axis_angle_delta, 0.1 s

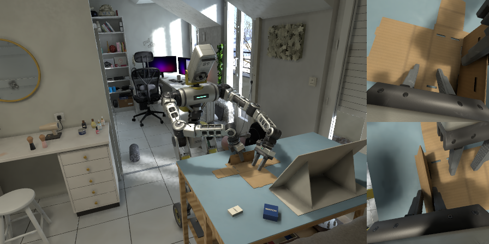R 494 53 33, 1 35 -94, 100 -7 -2, 24. L 593 90 18, -3 -49 -87, -100 8 -1, 44. Base. Camera 1468 -688 724, -87 35 -35, 39 92 -6

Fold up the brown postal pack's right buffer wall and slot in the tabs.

right position: 0.6 -0.1 -0.8; rotation: -0.19 -0.98 -0.08 0.9; gripper: 1.4
left position: -0.2 0.1 -1.4; rotation: 0.78 0.61 -0.13 0.8; gripper: 4.4
base: 0.0 0.0 0.0
